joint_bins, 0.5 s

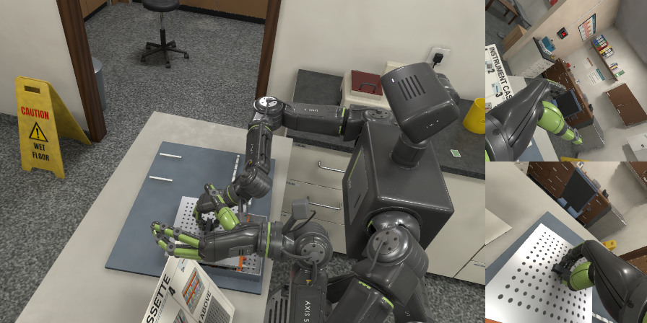R joints 84 8 -91 102 44 -91 93, 472 67 971, 5 1 -100, 100 0 5, 11, tips 15 34 124, 25 59 126, 6 60 125, -10 43 56, -22 42 51. L joints 45 50 5 137 36 -86 128, 470 303 1333, 83 -56 3, -56 -82 10, 96, tips 15 12 123, 21 -106 124, 4 -106 125, -13 -107 122, -28 -104 102. Torso joints 442. Base. Camera 355 696 1839, 5 -72 -69, -98 -15 9

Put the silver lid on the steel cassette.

124 128 128 161 130 106 157 0 128 128 128 128 128 128 128 128 128 128 128 128 128 128 128 128 128 128 128 128 128 128 255 128 128 128 128 128 128 128 128 128 128 128 128 128 128 128 128 128 128 128
